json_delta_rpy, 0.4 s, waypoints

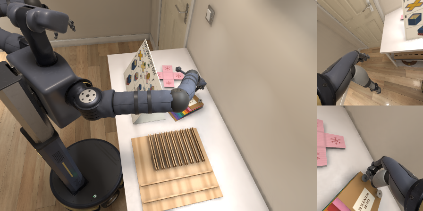R 678 -348 67, 0 0 -100, 100 -1 0, 0, tips 17 48 118, 23 56 124, 5 47 119, -10 42 57, -22 41 52. L 318 373 282, 0 0 -100, -100 0 0, 96, tips 15 12 123, 21 -106 124, 4 -106 125, -13 -107 122, -28 -104 102. Base. Camera -169 -729 1002, 50 38 -78, 66 -75 6

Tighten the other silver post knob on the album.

{"right": {"position": {"x": 0.4, "y": 5.9, "z": 4.1}, "rotation": {"roll": 0.0, "pitch": 0.2, "yaw": -8.8}, "grip": 0.44, "thumb": {"thumb_x": -2.0, "thumb_y": -29.9, "thumb_z": 6.2}, "index": {"index_x": 0.2, "index_y": 19.0, "index_z": 2.0}, "middle": {"middle_x": 0.9, "middle_y": 28.0, "middle_z": 6.7}, "ring": {"ring_x": 0.1, "ring_y": -2.2, "ring_z": 8.5}, "little": {"little_x": 1.1, "little_y": -1.9, "little_z": 6.6}}, "left": {"position": {"x": -0.8, "y": 1.2, "z": 0.7}}, "base": {"forward": 0.0, "left": -0.3, "turn_left": 0.0}}
